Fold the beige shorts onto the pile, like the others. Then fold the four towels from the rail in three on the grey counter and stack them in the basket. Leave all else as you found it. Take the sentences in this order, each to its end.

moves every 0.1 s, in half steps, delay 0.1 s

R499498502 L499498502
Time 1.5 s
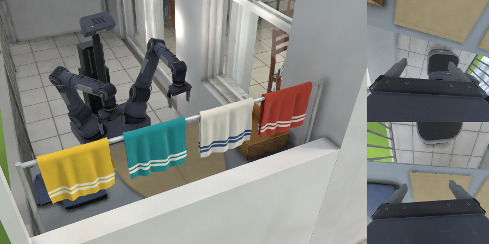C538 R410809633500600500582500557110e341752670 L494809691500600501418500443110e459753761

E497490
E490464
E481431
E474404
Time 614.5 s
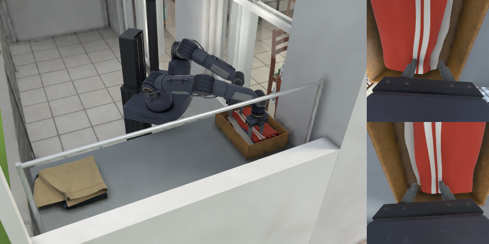C538 R596819634502600502590498544058e524729615 L574819678502600500410502456058e505720687

Le497508495
L497498502
hold
hold
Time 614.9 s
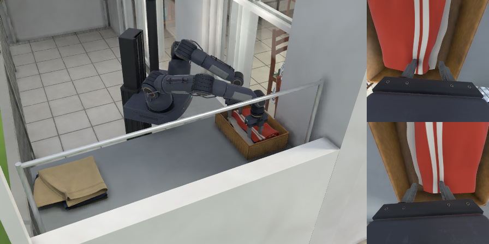C538 R595819634502600501590498544058e524728615 L573819678502600500410502456058e504721686

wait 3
R499498503
hold
hold
R499490503 L498490501501500502500
R497480502 L498482501
R497472502500498500500 L498476501
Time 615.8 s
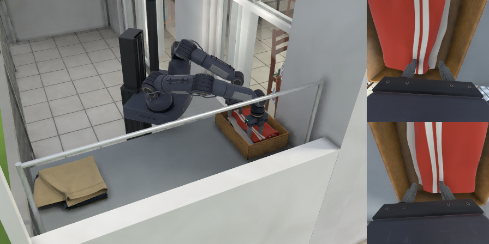C538 R595817634502600501590498544058e524727615 L573817678501600501410502456058e504720687

R497472502499498503500 L497472502498500501500
R498472501 L498472501499500503500
R499470503 L498472501
R497474502 L498474501499500503500
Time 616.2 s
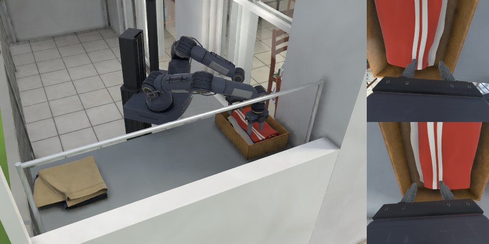C538 R595811634501600501589499545058e523725616 L573811678500600501410501456058e503717689

R497478502 L497478502
hold
R499494503 L498496501
hold
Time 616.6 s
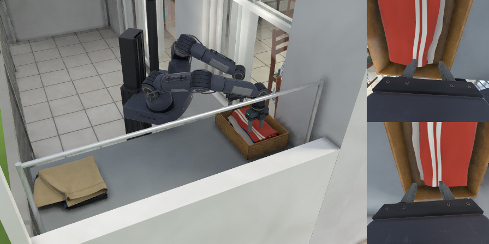C538 R594808634501600500589499545058e522724616 L573808678499600500410499456058e503715690

L499498503
hold
R494490501498502501500 L498490504500502500500
R486482499498506501500 L495482503500504500500e494498501
R483476498500508500500 L493476504500506500500
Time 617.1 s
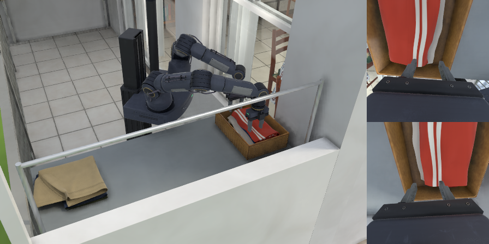C538 R594808634500600500590500544058e522723616 L573808678499600500410500456058e503715690

R482474497500508500500 L493474504500508500500
R480470498500508500500 L495472503499510498500
R478470499500510500500 L492472502499510498500
R478468499500510500500 L493470504500508500500
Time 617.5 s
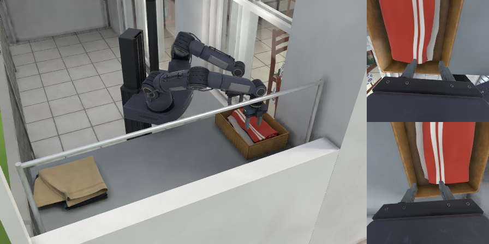C538 R590801633500600500593500538058e516717615 L571802678500600500407500462058e500711692

R478468499500508500500 L493468504500508500500
R480470498499508503500 L493470504500510500500e491490508
R480472498499508503500 L493472504500508500500
R483476498500508500500 L495476503500506500500
